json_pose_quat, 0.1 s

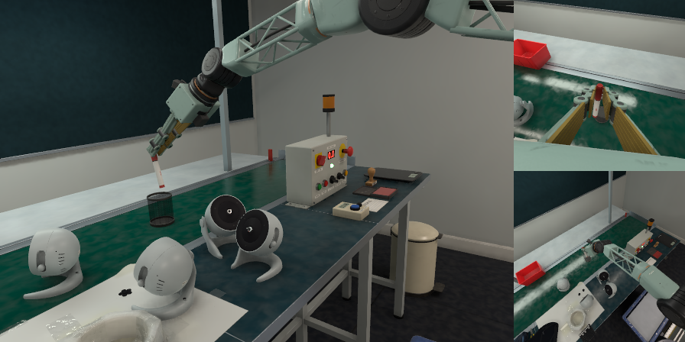R 1370 -4 262, 73 17 -66, 16 -98 -7, 19. Base. Camera 453 666 441, 60 -76 -24, -79 -61 -5
{"arm": {"position": [1.370, -0.004, 0.262], "rotation": [0.065, -0.910, -0.057, -0.406], "gripper": 0.019}, "base": [0.000, 0.000, 0.000]}

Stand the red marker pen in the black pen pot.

{"arm": {"position": [1.392, 0.019, 0.259], "rotation": [0.057, -0.894, -0.079, -0.437], "gripper": 0.000}}
